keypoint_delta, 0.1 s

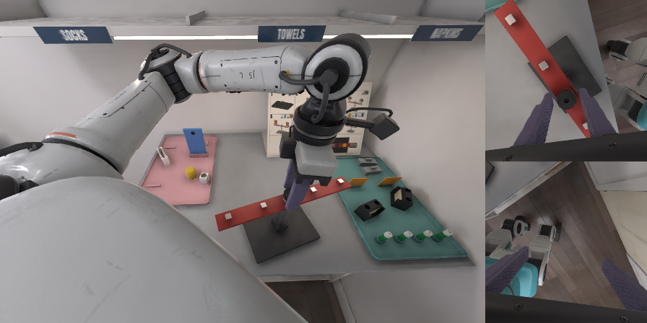R 337 251 -78, -11 99 -13, 80 0 -60, 128. L 110 316 209, 0 100 -1, -12 -1 -99, 46. Base. Head 38 45. Camera 1360, 0 71 71, 100 0 0

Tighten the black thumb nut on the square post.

L500500500510500499490500500 B500500500
